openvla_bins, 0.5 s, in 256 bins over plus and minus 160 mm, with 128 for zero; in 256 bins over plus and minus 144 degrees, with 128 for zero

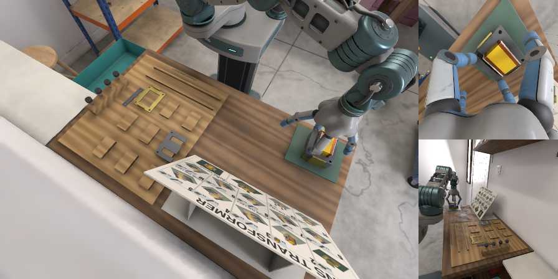R 320 -8 598, -1 42 91, -48 80 -37, 72, tips 0 -45 157, 97 0 156, 0 46 158, -98 0 155. Base. Camera 617, 1 -42 -91

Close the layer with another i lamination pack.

129 129 131 128 128 128 91 128 126 128 128 128 128 128 131 129 128 128 128 128 128 128
